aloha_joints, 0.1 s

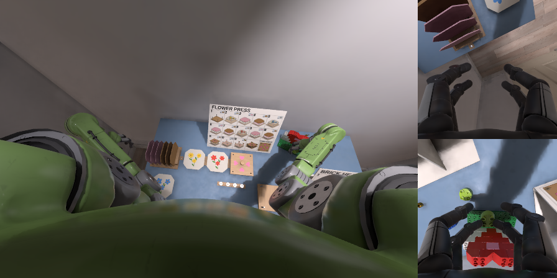R joints 41 13 16 65 142 115 31, 424 -496 866, 0 1 -100, 35 94 1, 48, tips 18 -32 147, 18 31 147, -18 18 145, -18 -17 145. L joints 53 -28 64 75 58 -146 -21, 290 473 992, -1 0 -100, -89 45 0, 58, tips 19 37 146, 18 -37 147, -18 -37 147, -18 37 146. Torso joints 842. Base. Camera 92 6 1666, 41 4 -91, 11 -99 0
[0.921, -0.488, 1.123, 1.308, 1.014, -2.540, -0.370, 0.46, 0.019, 0.037, 0.146, 0.018, -0.037, 0.147, -0.018, -0.037, 0.147, -0.018, 0.037, 0.146, 0.720, 0.224, 0.278, 1.133, 2.481, 2.015, 0.537, 0.38, 0.018, -0.032, 0.147, 0.018, 0.031, 0.147, -0.018, 0.018, 0.145, -0.018, -0.017, 0.145, 0.842, 0.000, 0.000, 0.000]

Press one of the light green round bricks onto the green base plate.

[0.919, -0.487, 1.122, 1.308, 1.013, -2.540, -0.370, 0.46, 0.019, 0.037, 0.146, 0.018, -0.037, 0.147, -0.018, -0.037, 0.147, -0.018, 0.037, 0.146, 0.755, 0.371, 0.176, 0.982, 2.556, 1.857, 0.651, 0.38, 0.018, -0.032, 0.147, 0.018, 0.032, 0.147, -0.018, 0.005, 0.140, -0.018, -0.004, 0.140, 0.842, 0.000, 0.000, 0.000]
